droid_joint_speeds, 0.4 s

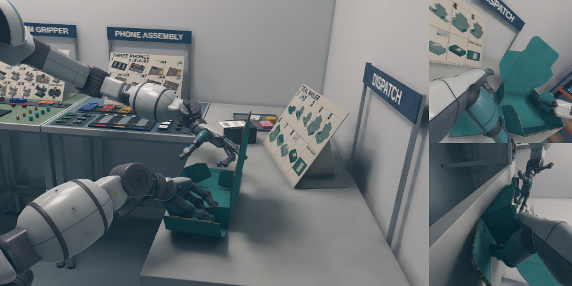R joints 41 36 -43 112 18 -41 -39, 724 -77 890, 81 -15 -57, 21 98 4, 0, tips 19 47 152, 28 64 153, 6 66 154. L joints 54 54 -50 87 123 -39 0, 718 210 922, -20 -84 -50, -98 22 2, 119, tips 23 32 145, 37 -177 121, 7 -95 138. Torso joints 514. Base. Camera 705 -994 1447, 2 93 -36, 100 -1 4

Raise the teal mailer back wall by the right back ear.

[0.00, 0.00, 0.00, 0.00, 0.00, 0.00, 0.00, 1.00, 0.000, 0.000, 0.000, 0.000, 0.000, 0.000, 0.000, 0.000, 0.000, 0.03, -0.07, -0.01, -0.06, -0.03, -0.02, 0.00, 0.00, 0.000, 0.000, 0.000, 0.000, 0.000, 0.000, 0.000, -0.025, 0.006, 0.000, 0.000, 0.000, 0.000]
